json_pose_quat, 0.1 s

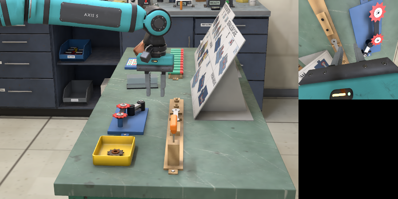R 714 189 104, -1 0 -100, -100 7 1, 33. Camera 786 -1182 556, -6 94 -33, 100 6 -1
{"arm": {"position": [0.714, 0.189, 0.104], "rotation": [0.004, 0.682, -0.731, 0.000], "gripper": 0.033}}

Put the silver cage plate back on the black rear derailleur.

{"arm": {"position": [0.758, 0.214, 0.093], "rotation": [0.000, 0.695, -0.719, 0.001]}}
